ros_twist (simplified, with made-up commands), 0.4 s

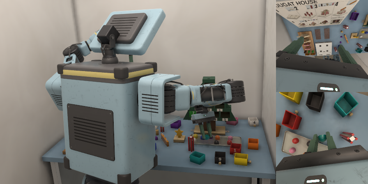R 412 -257 78, -25 -29 -93, -75 66 -1, 26. L 480 296 414, 0 0 -100, 0 -100 0, 110. Base. Camera -937 -793 765, 78 55 -28, 55 -83 -8

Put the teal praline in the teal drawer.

right_twist: {linear: {x: -0.063, y: -0.015, z: 0.008}, angular: {x: 0.20, y: -0.23, z: -0.60}}
right_gripper: {position: 0.024}
left_twist: {linear: {x: 0.000, y: 0.000, z: 0.000}, angular: {x: 0.00, y: 0.00, z: 0.00}}
left_gripper: {position: 0.110}
cmd_vel: {linear: {x: 0.000, y: 0.000}, angular: {z: 0.000}}
